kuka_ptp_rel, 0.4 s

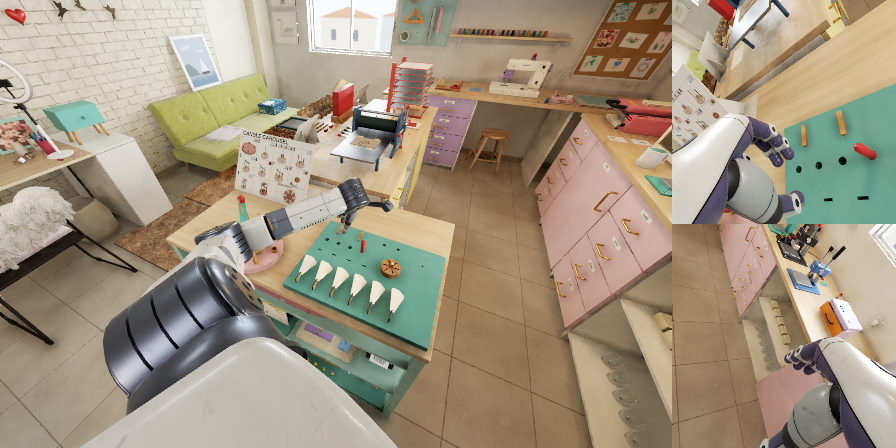R joints 102 40 -82 118 -112 102 -90, 514 -136 423, 0 0 -100, 96 -29 0, 96, tips 15 -12 123, 21 106 124, 4 106 125, -13 107 122, -28 104 102. L joints 17 56 -15 100 22 -89 58, 511 516 167, -12 11 -99, -68 -73 0, 34, tips 15 -22 124, 24 -71 125, 6 -72 125, -10 -41 65, -22 -39 59. Torso joints 822. Head 51 42. Camera 103 65 720, 47 58 -67, 77 -63 0

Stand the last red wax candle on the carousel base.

R: PTP_REL {A1 0.07, A2 -0.07, A3 0.04, A4 0.17, A5 0.06, A6 0.15, A7 0.19}
L: PTP_REL {A1 7.29, A2 -9.11, A3 -6.58, A4 -11.09, A5 -6.60, A6 3.93, A7 -1.58}
